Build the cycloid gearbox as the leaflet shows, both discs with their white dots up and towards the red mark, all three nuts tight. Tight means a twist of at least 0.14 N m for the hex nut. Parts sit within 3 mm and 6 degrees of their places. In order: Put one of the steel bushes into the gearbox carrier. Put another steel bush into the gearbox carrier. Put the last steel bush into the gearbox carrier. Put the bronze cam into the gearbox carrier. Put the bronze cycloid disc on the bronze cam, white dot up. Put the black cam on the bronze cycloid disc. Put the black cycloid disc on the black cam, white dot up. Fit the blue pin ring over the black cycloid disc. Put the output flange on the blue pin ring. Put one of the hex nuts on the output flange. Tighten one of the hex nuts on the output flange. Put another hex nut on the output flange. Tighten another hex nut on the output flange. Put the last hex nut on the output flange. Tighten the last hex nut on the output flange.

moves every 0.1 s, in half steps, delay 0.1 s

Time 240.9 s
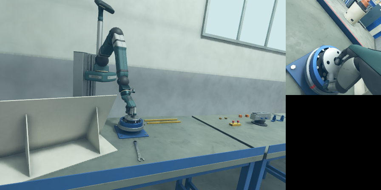C510 R484577479498600505555506417016t518526607i517570607m507545562e444446533

hold
R501500497500500500500
hold
R502500499
hold
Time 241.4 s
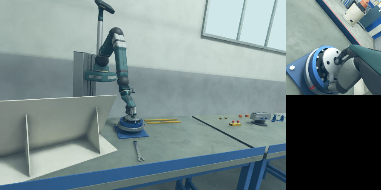C510 R484577479498600504555504416016t517526607i517571607m507545562e443445533

hold
hold
R500498500500500500500
hold
hold
hold
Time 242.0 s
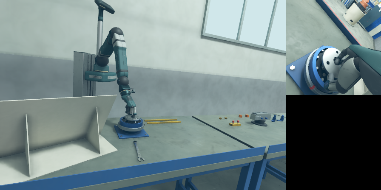C510 R484577479498600504555504416016t517526607i517571607m507545562e443445533

R500498500500500500500
hold
hold
hold
Rt501516492i502485495
R500500500t501508497i501493498
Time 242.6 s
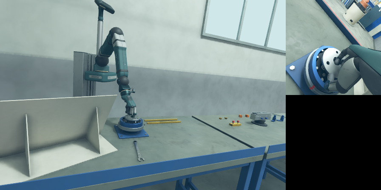C510 R484577479498600504555504416016t516526607i517571607m507545562e443445533

Rt500499500i501500500
Rt500497500i500502500
Rt499496500i499504500
hold
hold
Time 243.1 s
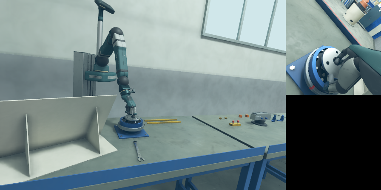C510 R484577479498600504555504416021t516523607i517573608m507545562e443445533

hold
hold
Ri500502500
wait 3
R501512502498498501500t502505499i500496500m500499512
R501520504492498496500
R499520504t501503500i500496501
Rt500500501i500501501
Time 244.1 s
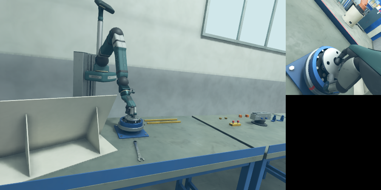C510 R484578479500600501555500417017t517525606i517572607m507543572e444446532

Rt500499500i500498500m499500500
R499512503t500503498i501495499m500500497
Rt500506497i501493498
Rm500500497
Rm500500497
Rm500500497
